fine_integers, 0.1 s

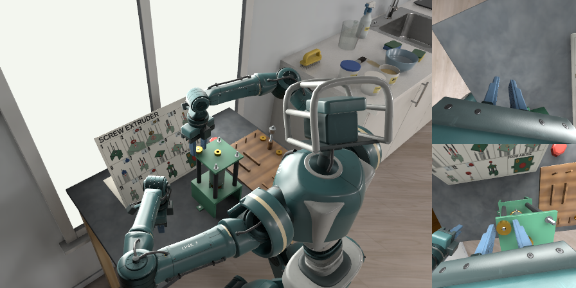R 428 117 254, 1 0 -100, 10 -100 0, 38. L 352 340 85, 1 0 -100, 84 -54 1, 22. Base. Camera -268 654 1090, 55 -49 -68, -65 -76 2
42821,11722,25409,31367,1515,111,3817,35184,34033,8482,27523,14972,190,2180,0,0,0

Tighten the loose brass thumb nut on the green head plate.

42825,11729,25309,30169,8518,37,3817,35185,34038,8451,27526,14975,184,2180,0,22,1
